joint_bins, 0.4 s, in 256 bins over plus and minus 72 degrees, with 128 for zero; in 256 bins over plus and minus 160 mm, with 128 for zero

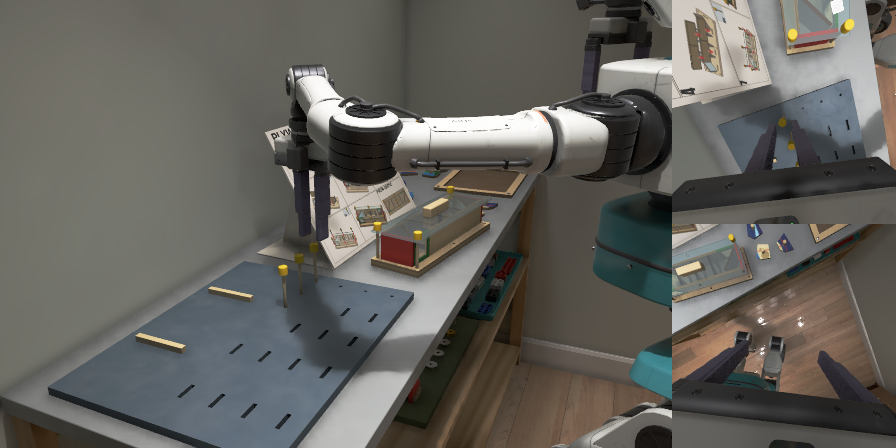R joints 112 40 -68 111 -59 115 -98, 336 -163 295, 0 0 -100, 0 -100 0, 128. L joints 95 75 -87 92 -88 98 -49, 438 468 114, 0 0 -100, -91 -40 0, 29. Torso joints 255. Base. Camera -465 907 483, 83 -45 -34, -48 -88 -2

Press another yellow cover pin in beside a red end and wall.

128 128 128 128 128 128 128 255 127 126 127 126 128 128 128 57 128 128 128 128
